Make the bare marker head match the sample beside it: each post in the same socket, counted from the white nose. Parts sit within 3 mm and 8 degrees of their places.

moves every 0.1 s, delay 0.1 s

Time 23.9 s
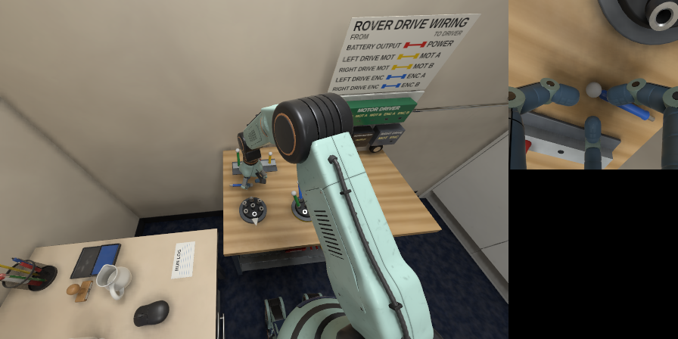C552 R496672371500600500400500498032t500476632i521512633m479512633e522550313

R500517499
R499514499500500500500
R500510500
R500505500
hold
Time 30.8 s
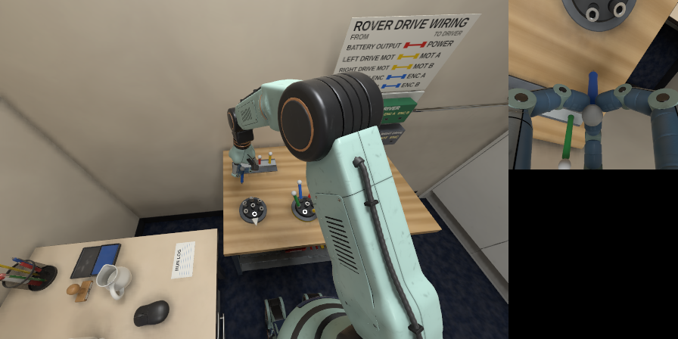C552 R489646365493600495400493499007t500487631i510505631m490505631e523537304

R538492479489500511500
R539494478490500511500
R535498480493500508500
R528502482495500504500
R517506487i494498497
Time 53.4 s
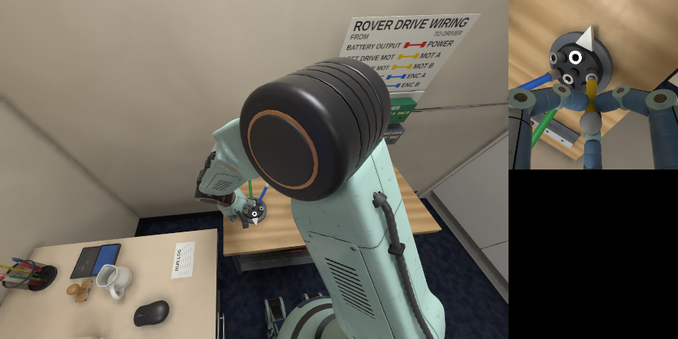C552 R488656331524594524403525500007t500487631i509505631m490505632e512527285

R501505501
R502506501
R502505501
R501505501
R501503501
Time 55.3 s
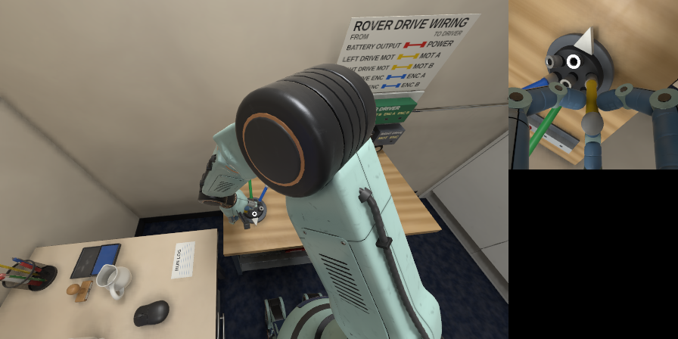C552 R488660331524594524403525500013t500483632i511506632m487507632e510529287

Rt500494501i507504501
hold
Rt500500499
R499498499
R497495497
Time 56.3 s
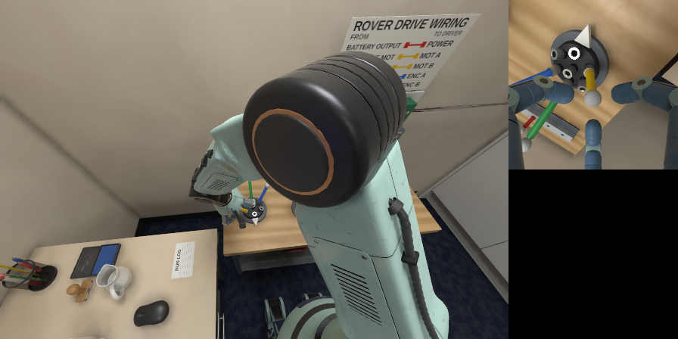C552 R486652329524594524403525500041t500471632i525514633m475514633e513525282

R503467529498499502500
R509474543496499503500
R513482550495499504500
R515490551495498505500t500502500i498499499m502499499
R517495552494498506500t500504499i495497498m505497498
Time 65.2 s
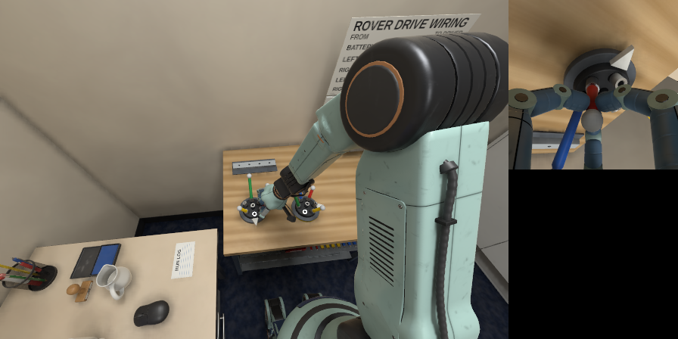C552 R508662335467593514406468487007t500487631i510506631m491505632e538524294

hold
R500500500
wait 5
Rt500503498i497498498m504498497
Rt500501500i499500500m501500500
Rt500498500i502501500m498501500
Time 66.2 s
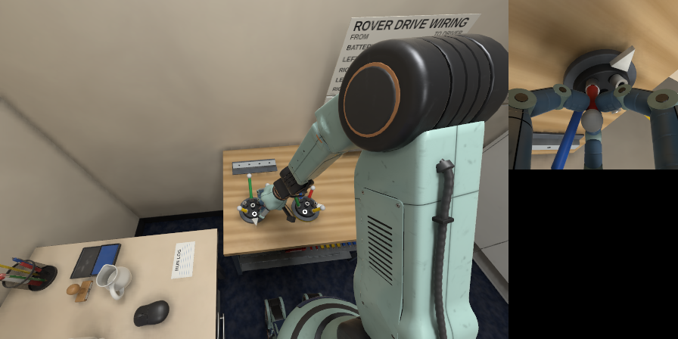C552 R507663335466593514406468487007t500487631i510506631m491506632e538525295

Rt500496500i503502500m497502500
Rt500490501i509505500m491505500
Rt500483502i514508500m485508500
Rt500488502i512506501m488507501
Ri507504501
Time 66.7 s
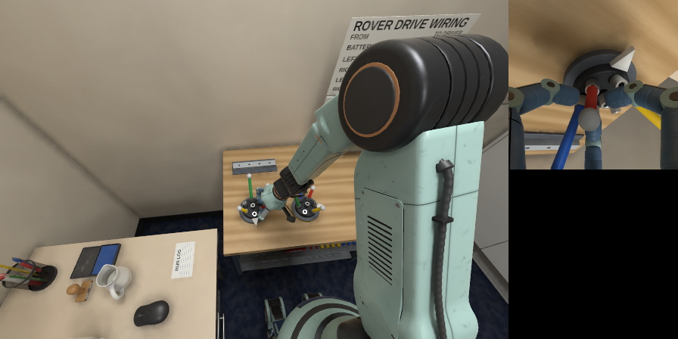C552 R507663335466593514406468487033t500473633i520512632m479512632e538525295

Rt500500499
hold
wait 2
R501498500
R503494499
R505488498
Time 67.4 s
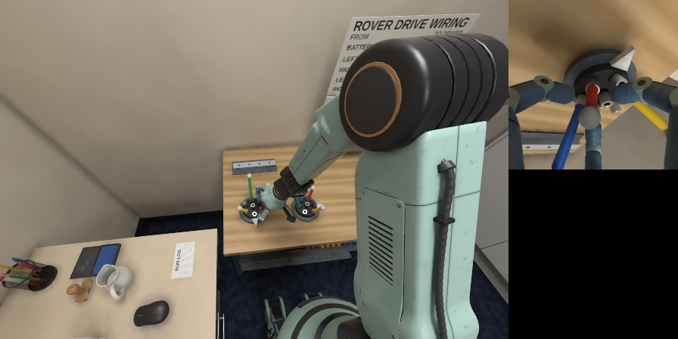C552 R508662335466593514406468488041t500471632i525514632m475515633e538524294

R507481497
R508474495
R508466491
R505465488499500499500t500495503i509505508m491505508
R502472487499500497500t500489511i514508514m486508514
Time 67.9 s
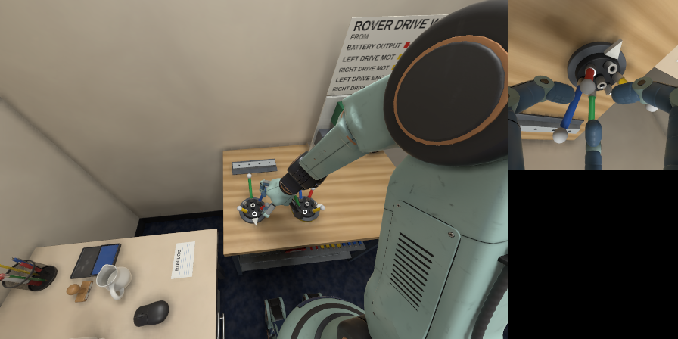C552 R512648332467593514406468488042t500471633i525515633m475515633e542516283

R498478488499500495500t500484514
R497480489499500494500i507504506
R497480488498500494500t500494504
R496480487498500493500
R496480487498500492500t500500499
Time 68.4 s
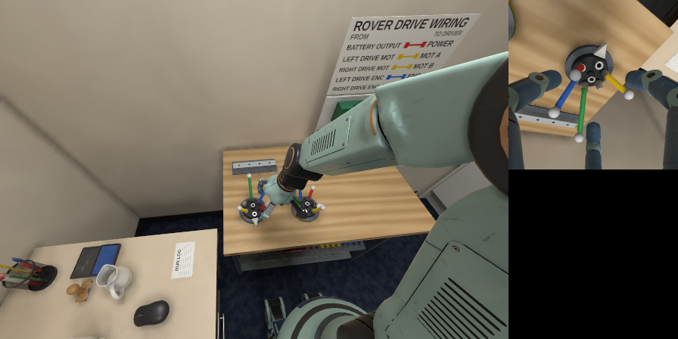C552 R511636325476596512403478488075t500455647i539523646m461523646e544509267

R496480488498501491500
R495478487498501491500
R493473484498500491500
R494472484498500492500
R496478489499500495500
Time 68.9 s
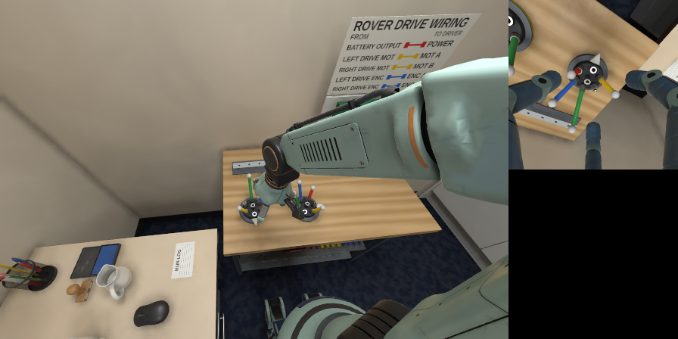C552 R509623317493599510401494489075t500455646i540523646m461523646e547506255

R498488495
R499495499
hold
hold
hold
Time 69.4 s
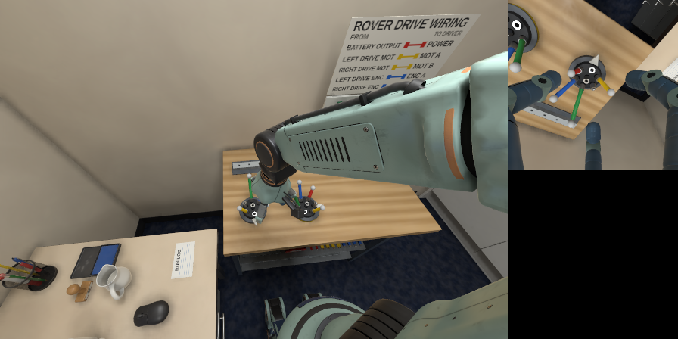C552 R508618315496600509401497490075t500455646i540523646m461523646e549505251

hold
hold
hold
hold
hold
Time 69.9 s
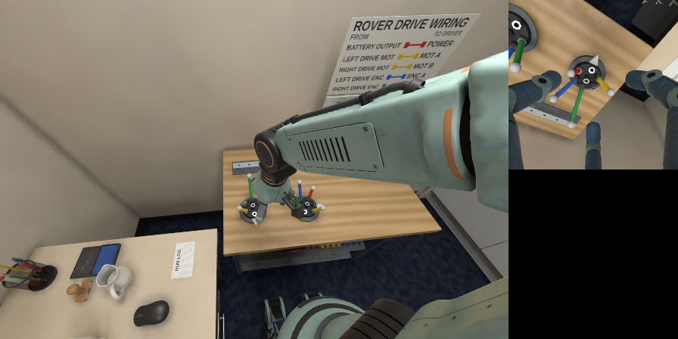C552 R508618315496600509401497490075t500455646i540523646m461523646e549505251

hold
hold
hold
hold
hold
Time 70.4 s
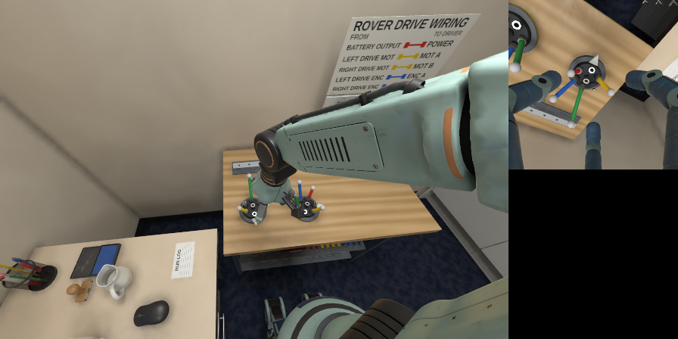C552 R508618315496600509401497490075t500455646i540523646m461523646e549505251

done
